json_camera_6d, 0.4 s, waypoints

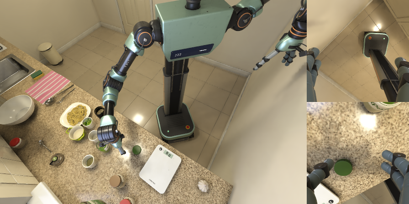R -188 249 817, 6 48 87, -42 -78 46, 83, tips 0 -51 146, 12 49 147, -12 49 147. L 559 -177 654, 8 54 84, -98 20 -3, 126, tips 0 75 145, 12 -74 147, -12 -74 147. Camera 1815, -8 -54 -84
{"right": {"position": [-0.188, 0.249, 0.817], "rotation": [-0.907, 0.393, -0.154, -0.418, -0.784, 0.459], "gripper": 0.083, "thumb": [0.000, -0.051, 0.146], "index": [0.012, 0.049, 0.147], "middle": [-0.012, 0.049, 0.147]}, "left": {"position": [0.559, -0.177, 0.654], "rotation": [0.182, 0.822, -0.539, -0.980, 0.195, -0.034], "gripper": 0.126, "thumb": [0.000, 0.075, 0.145], "index": [0.012, -0.074, 0.147], "middle": [-0.012, -0.074, 0.147]}}

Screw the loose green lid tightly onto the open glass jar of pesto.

{"right": {"position": [-0.103, 0.264, 0.825], "rotation": [-0.749, 0.587, -0.309, -0.658, -0.602, 0.452], "gripper": 0.084, "thumb": [0.000, -0.051, 0.146], "index": [0.012, 0.050, 0.147], "middle": [-0.012, 0.050, 0.147]}, "left": {"position": [0.559, -0.177, 0.654], "rotation": [0.182, 0.821, -0.540, -0.980, 0.195, -0.035], "gripper": 0.126, "thumb": [0.000, 0.075, 0.145], "index": [0.012, -0.074, 0.147], "middle": [-0.012, -0.074, 0.147]}}
